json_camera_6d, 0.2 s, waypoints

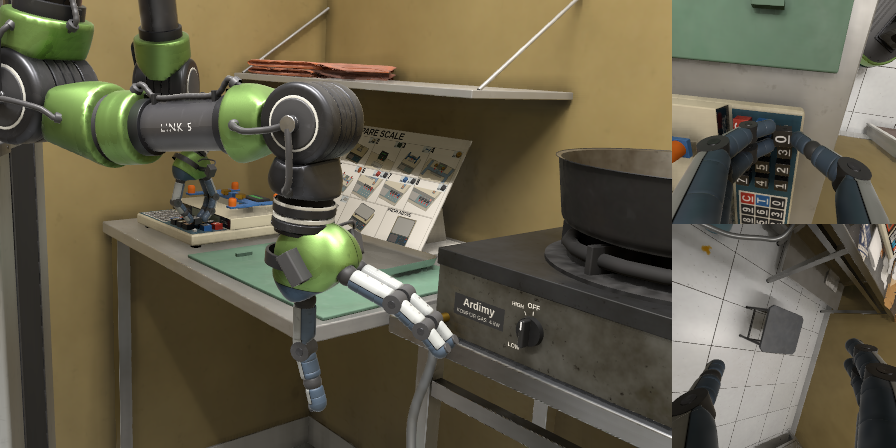R 35 134 670, 49 87 -7, 76 -46 -47, 126, tips 0 -75 146, 12 74 147, -12 74 147. L -320 -19 1642, 3 96 26, -77 19 -61, 16, tips 0 15 145, 12 -17 146, -12 -17 146. Base. Camera 423, 5 -98 -21
{"right": {"position": [0.035, 0.134, 0.670], "rotation": [0.436, -0.175, 0.883, 0.755, -0.462, -0.465], "gripper": 0.126, "thumb": [0.000, -0.075, 0.146], "index": [0.012, 0.074, 0.147], "middle": [-0.012, 0.074, 0.147]}, "left": {"position": [-0.320, -0.019, 1.642], "rotation": [0.643, 0.186, -0.743, -0.766, 0.190, -0.614], "gripper": 0.016, "thumb": [0.000, 0.015, 0.145], "index": [0.012, -0.017, 0.146], "middle": [-0.012, -0.017, 0.146]}, "base": [0.000, 0.000, 0.000]}

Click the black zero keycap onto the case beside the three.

{"right": {"position": [0.036, 0.134, 0.670], "rotation": [0.436, -0.174, 0.883, 0.756, -0.461, -0.465], "gripper": 0.126, "thumb": [0.000, -0.075, 0.146], "index": [0.012, 0.074, 0.147], "middle": [-0.012, 0.074, 0.147]}, "left": {"position": [-0.322, -0.013, 1.645], "rotation": [0.638, 0.188, -0.747, -0.770, 0.190, -0.610], "gripper": 0.001, "thumb": [0.000, 0.011, 0.144], "index": [0.012, -0.014, 0.145], "middle": [-0.012, -0.013, 0.146]}, "base": [0.000, 0.001, 0.001]}
